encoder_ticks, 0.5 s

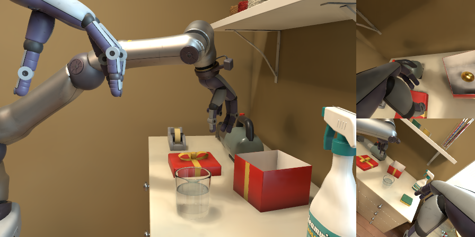R joints -35 -6 99 -33 65 28, 396 -215 304, 0 0 -100, 99 15 0, 106, tips 16 -12 136, 28 115 137, 5 116 138, -18 116 134. L joints -19 53 38 -43 83 65, 674 200 149, -11 -13 -99, -69 -71 17, 46, tips 16 -20 137, 25 -82 138, 6 -82 138, -11 -30 88. Camera 536 -680 354, 2 98 -20, 100 -2 1
1654,1980,3180,1671,2783,2368,106,16,-12,136,28,115,137,5,116,138,-18,116,134,1829,2653,2483,1555,2988,2789,46,16,-20,137,25,-82,138,6,-82,138,-11,-30,88

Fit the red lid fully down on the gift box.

1653,1979,3180,1670,2784,2368,106,16,-12,136,28,115,137,6,116,138,-18,116,134,1826,2591,2646,1454,3046,3036,45,16,-20,137,26,-82,138,5,-82,138,-11,-30,88
